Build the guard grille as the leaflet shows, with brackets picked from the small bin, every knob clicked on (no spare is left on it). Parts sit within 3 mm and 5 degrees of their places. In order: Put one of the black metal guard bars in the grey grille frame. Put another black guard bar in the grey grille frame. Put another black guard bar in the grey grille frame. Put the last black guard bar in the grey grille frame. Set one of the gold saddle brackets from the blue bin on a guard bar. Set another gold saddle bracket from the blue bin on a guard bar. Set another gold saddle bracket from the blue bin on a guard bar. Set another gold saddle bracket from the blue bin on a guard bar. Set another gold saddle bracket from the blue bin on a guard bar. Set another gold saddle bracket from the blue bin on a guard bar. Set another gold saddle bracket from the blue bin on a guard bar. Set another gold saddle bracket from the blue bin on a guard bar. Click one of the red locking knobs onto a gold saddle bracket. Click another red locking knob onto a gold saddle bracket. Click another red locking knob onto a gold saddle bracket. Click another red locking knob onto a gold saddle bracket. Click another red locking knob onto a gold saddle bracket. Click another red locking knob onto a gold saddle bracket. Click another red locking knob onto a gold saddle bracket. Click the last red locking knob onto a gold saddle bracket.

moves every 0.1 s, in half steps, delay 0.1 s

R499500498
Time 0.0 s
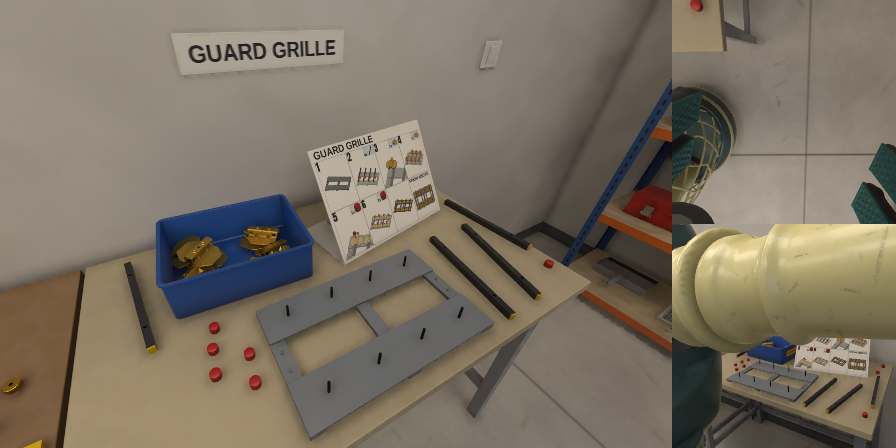C536 R697556383500600500598500521112e787495303

R494500499
R487504499
R472510497
R457516493500498500500
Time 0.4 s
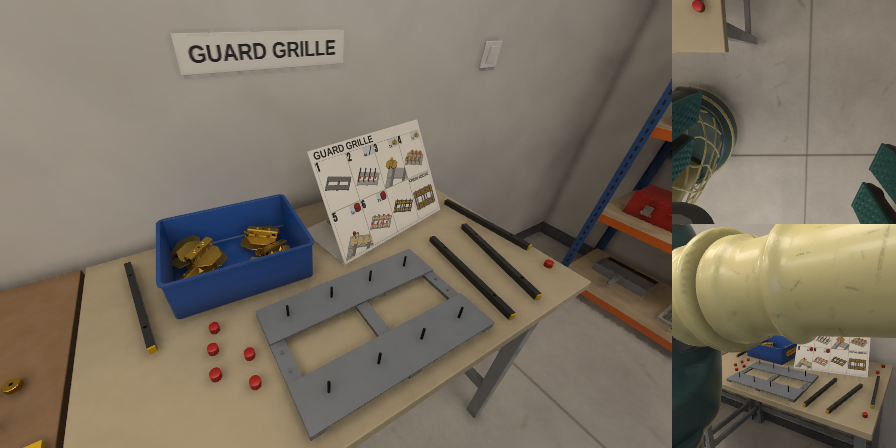C536 R693558383500600500598500521112e786494305

R440522492
R425526492500498500500
R417528490500496500500
R415532487
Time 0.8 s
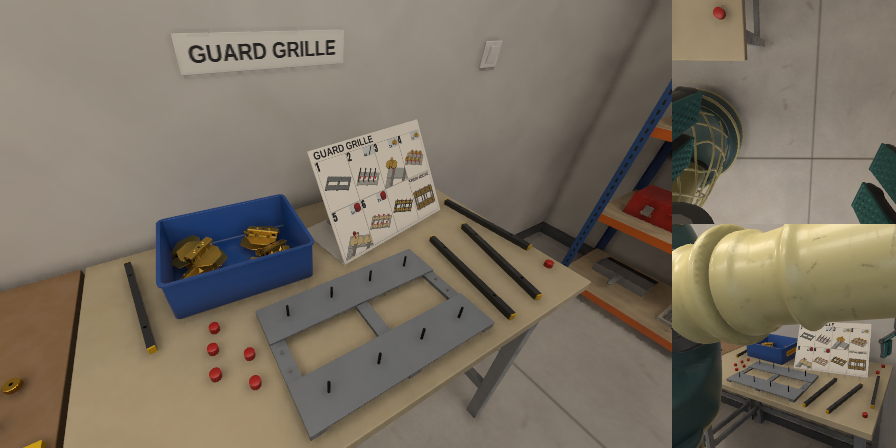C536 R679563381500600500597500523112e779489316

R414534485501498502500
R416536486501496502500e451490563
R419536489
R416536493501498502500
